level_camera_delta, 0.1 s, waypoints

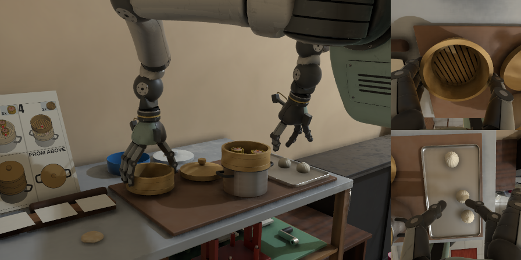R 269 336 1177, -17 94 30, 79 -5 61, 37, tips 0 -28 145, 23 101 131, 0 26 146, -23 100 131. L -119 375 1022, 0 100 0, 85 0 53, 125, tips 0 74 145, 23 -66 147, 0 -69 146, -23 -65 147. Base. Camera 432, 0 24 97, 100 -1 0

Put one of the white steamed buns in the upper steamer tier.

R516525515500501500501t500500500i500502498m500500500r500502498 L501500500500500499485t500479506i500513502m500514503r500511502 B500500500
